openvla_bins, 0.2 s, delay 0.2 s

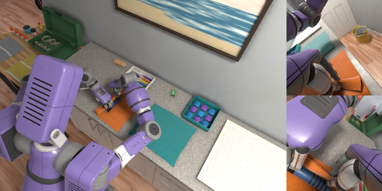R -164 -6 1181, 2 60 80, -80 -47 37, 1, tips 16 36 125, 21 51 126, 5 52 127, -12 47 121. L -222 69 1126, 2 60 80, -79 -48 38, 0, tips 15 -38 124, 21 -52 125, 2 -50 125, -13 -48 121. Base. Camera 1013, 1 -58 -81

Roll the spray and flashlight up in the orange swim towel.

130 129 127 128 128 128 0 124 97 146 130 155 138 127 152 136 127 143 130 129 129 127 128 128 128 0 123 160 144 130 103 137 126 109 133 127 112 130 128 128 128
